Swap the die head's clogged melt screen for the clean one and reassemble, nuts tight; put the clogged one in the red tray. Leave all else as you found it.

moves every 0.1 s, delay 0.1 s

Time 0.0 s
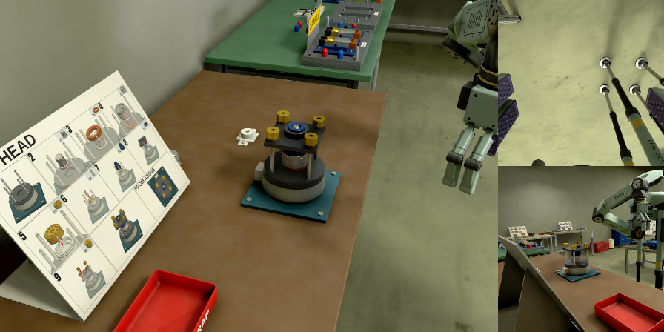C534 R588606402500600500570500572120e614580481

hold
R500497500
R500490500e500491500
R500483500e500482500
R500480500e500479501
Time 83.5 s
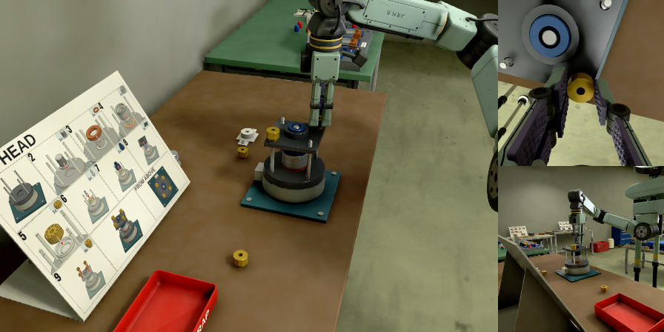C534 R537617474500600500507500600026e623583483

hold
hold
R500500500500504499500
R500500500500523499500e503489496
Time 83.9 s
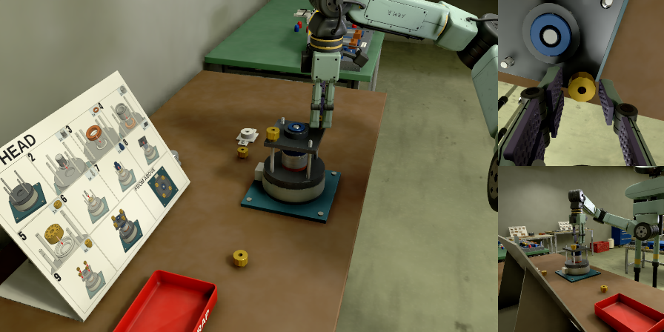C534 R538617473500600500508500600036e624583483

R500500500500544500500
R500499500500554500500e508476490
R500499500500554500500
R500500500500555501500e504490495
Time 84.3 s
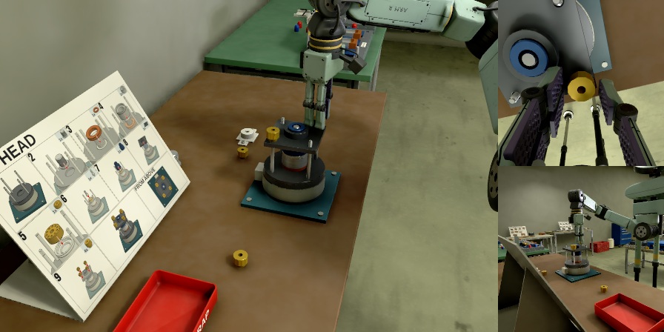C534 R538617473501600500566500575036e625576480

R500500500500556501500e502499499
R500500500500555500500e500501500
R500500500500554500500e499502501
R500500500500555500500e500500500
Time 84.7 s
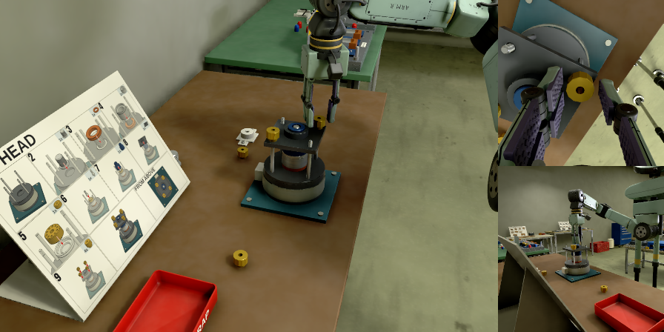C534 R538617473500600500600500502036e626573478

R500500500500555500500e499503502
R500500500500555500500e500498499
R500500500500555500500e500500500
R500500500500555500500e501500500
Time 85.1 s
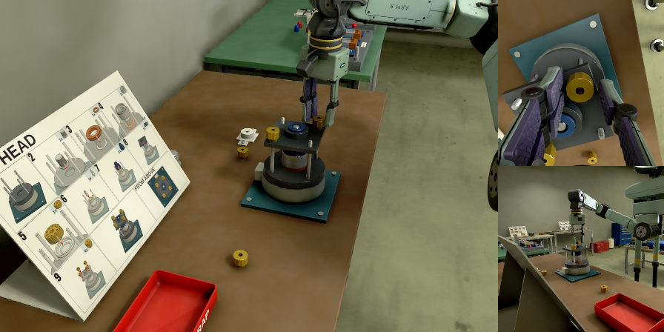C534 R538617473500600500561500421036e626573479

R500500500500555500500e500502501
R500500500500555500500e500503501
R500500500500555500500e501500500
R500500500500554500500e501498499
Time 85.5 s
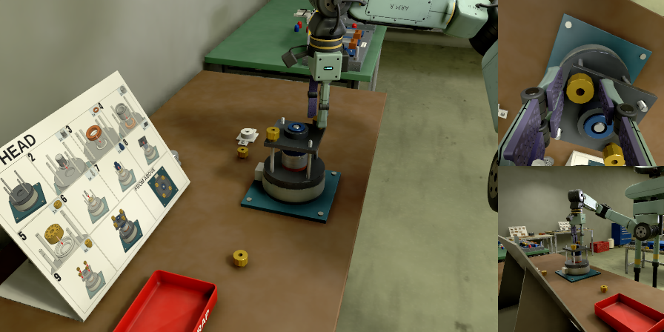C534 R538617473500600500493500400036e626574479

R500500499500554500500e501497499
R500500499500554500500e500502501
R500500500501554500500e500501500
R500500500500556500500e499502501
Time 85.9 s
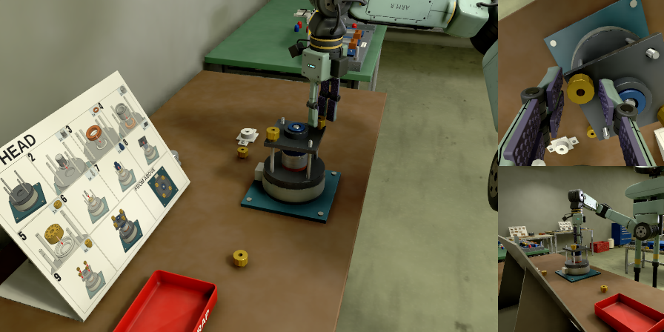C534 R538617473500600500416500446036e626573479

R500500500500555500500e499503502
R500500500500554500500e500499500
R500500500500556500500e500499499
R500500500500556500500e500497498
